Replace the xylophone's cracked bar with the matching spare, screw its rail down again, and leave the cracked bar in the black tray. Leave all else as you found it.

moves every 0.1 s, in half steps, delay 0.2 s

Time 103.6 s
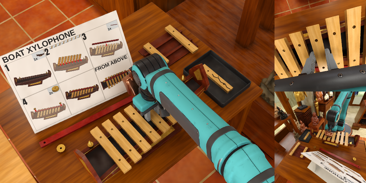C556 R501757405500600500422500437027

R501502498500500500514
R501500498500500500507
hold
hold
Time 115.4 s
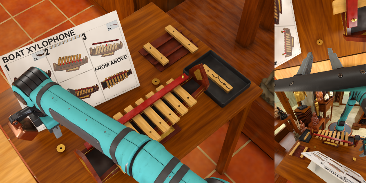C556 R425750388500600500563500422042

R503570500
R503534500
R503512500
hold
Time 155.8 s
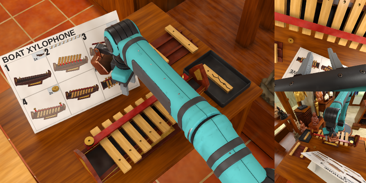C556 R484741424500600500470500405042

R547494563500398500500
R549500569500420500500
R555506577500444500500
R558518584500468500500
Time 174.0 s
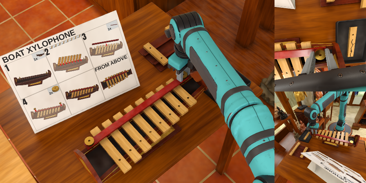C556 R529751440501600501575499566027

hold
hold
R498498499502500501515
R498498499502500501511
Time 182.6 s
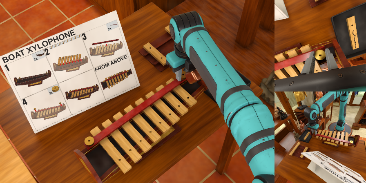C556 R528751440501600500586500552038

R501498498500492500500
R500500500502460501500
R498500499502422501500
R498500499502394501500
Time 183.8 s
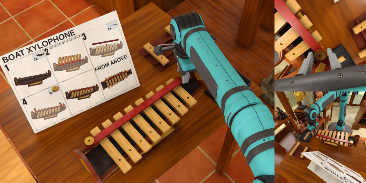C556 R528751440500600501464499593038

R499496496501374499500
R499496496502374499500
R499498498500374500500
R500498498500374500500
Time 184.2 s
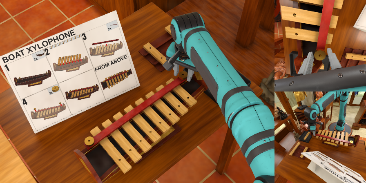C556 R528752440499600502412498548038

R500498498500372500500
R501496496502372500500
R502496496502372501500
R501498498503374500500
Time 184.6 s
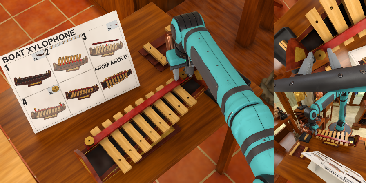C556 R528752440499600501408499460038

R500498497501374499500
R499498498502374499500
R499496496500374500500
R500498498500374500500
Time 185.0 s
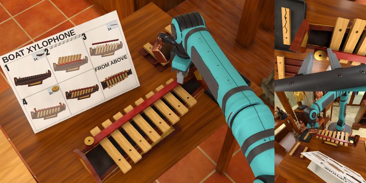C556 R528752440498600501465500406038

R500498498500372498500
R500498498500372498500
R499498497501372498500
R500498497501374498500
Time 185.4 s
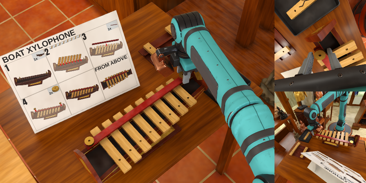C556 R528752439499600500543500410038

R500498497502394499500
R501496497500436500500
R499496498500474500485
hold
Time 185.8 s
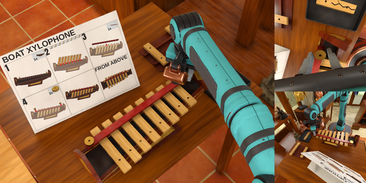C556 R528752439500600500594500466038

hold
hold
R500498498500522500500
R500498498500564500495
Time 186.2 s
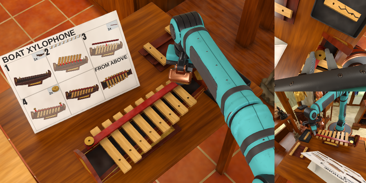C556 R528752440500600500597500477027

R499498498500602500500
R499498498498622501500
R499498498498626501500
R499498499499626501500
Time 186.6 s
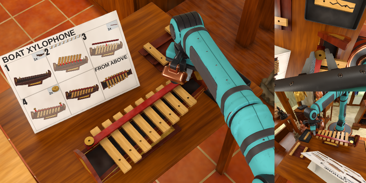C556 R528752440500600500585500447027

R500498497500626500500
R501498498499626502500
R500498498500628502500
R500498498500628502500
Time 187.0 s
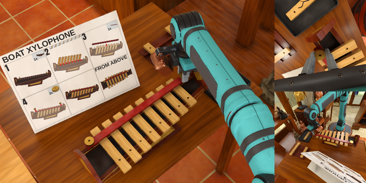C556 R528752440499600500521500402027

R500498498500628500500
R501498497500626500500
R501498497498626501500
R500498497499626501500
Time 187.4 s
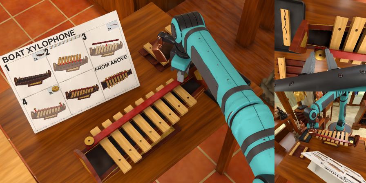C556 R528752440498600500444499417027

R499498497499628502500
R499498497499628502500
R500498498500626502500
R500498498498626502500
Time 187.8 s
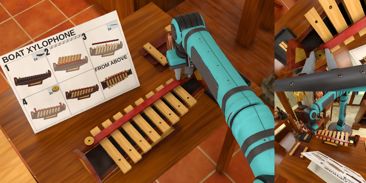C556 R528752440499600501402499483027

R500498498499626502500
R499498498498628501500
R499498498500628500500
R499498499499628501500
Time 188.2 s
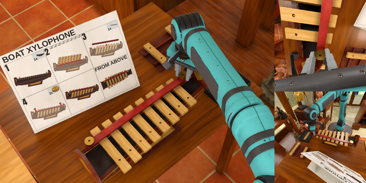C556 R528752440499600501419498559027

R498498499499626502500
R499498497499626502500
R498498498500626500500
R498498498500628502500
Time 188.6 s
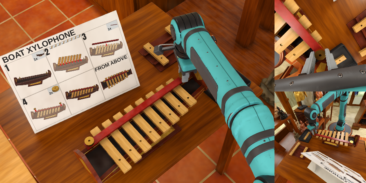C556 R528752440500600501487499599027

R498498499499628502500
R497498499499616503500
R499498498498578501500
hold
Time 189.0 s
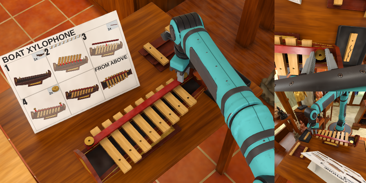C556 R529752440501600501562499578027

R498498499
hold
hold
R498498499502500501515
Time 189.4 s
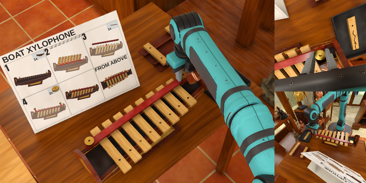C556 R529752440501600500585499552027

R498498499502500501511
hold
hold
R499496497500488500500
R499498497500448500500
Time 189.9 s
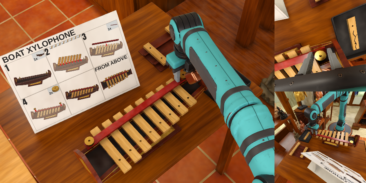C556 R528752440500600501585499552038

R499498497500406500500
R498498499500378500500
R499496499501370499500
R499496498502368499500
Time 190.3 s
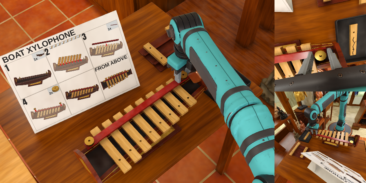C556 R528752440500600501568500573038

R499496498502368499500
R500496498502370500500
R500498498502370500500
R501498496502370501500
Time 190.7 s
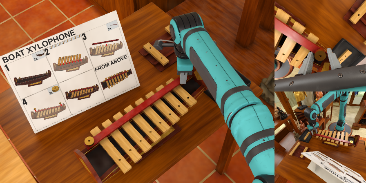C556 R528752440500600501492499600038

R500498496500368500500
R500498497501368498500
R500498497502368499500
R501498497503370501500
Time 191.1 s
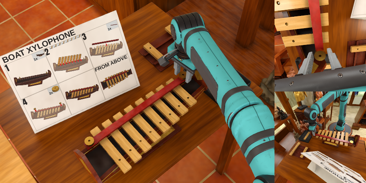C556 R528752440499600501421499561038

R501496496502370500500
R500496496502370500500
R498496498500368500500
R498496499500368500500
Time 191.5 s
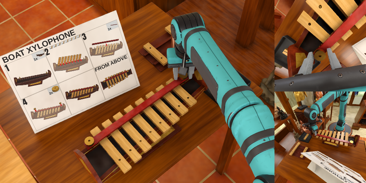C556 R528752440499600501401499483038

R500498500500370500500
R501498499500384500500
R502498499500424500500
R499498498500466500482
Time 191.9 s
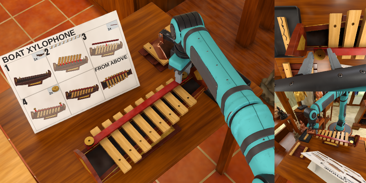C556 R528752440499600500446499416038

R499498498
hold
hold
R500498498500514500500
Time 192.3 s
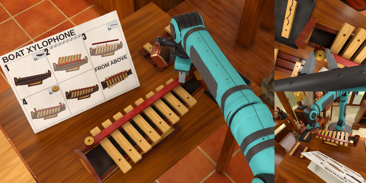C556 R528752440499600499478499403027

R500498498500554500500
R500498498500594500490
R499498496500620500500
R500498496500626500500
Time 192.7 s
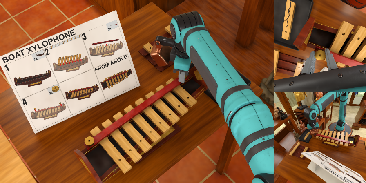C556 R528752440499600500467499406027

R499496496498626501500
R500496497499626502500
R500496496499626502500
R499496496499628502500
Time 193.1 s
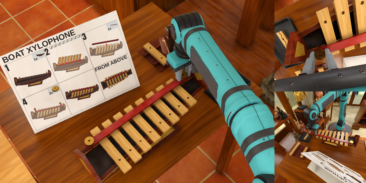C556 R528752440499600500410499456027

R498496496500628502500
R497496496498626502500
R497496497499626503500
R498496497499626503500
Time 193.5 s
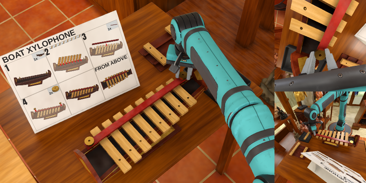C556 R528752440500600501406499534027

R497496497500624503500
R497498498500610503500
R496498498499592502500
R496496499500576502500
